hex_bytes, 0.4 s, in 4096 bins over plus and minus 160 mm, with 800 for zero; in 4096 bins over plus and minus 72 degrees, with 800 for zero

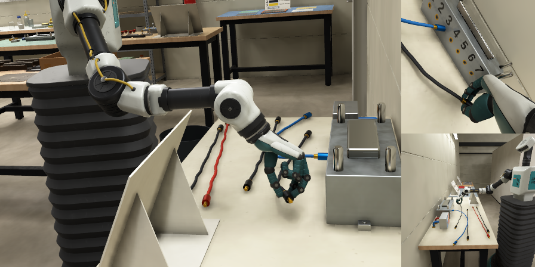R 144 465 1046, -2 98 -19, 100 3 6, 11, tips 15 33 124, 24 57 126, 6 61 125, -10 40 61, -21 40 55. Base. Camera 521, -3 29 96, 100 9 0

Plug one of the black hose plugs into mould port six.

BE39626D07C07E65DFFFF80D8367E67F47DA7F37FA7E57F380280C7DA7F77FF7E3800800800
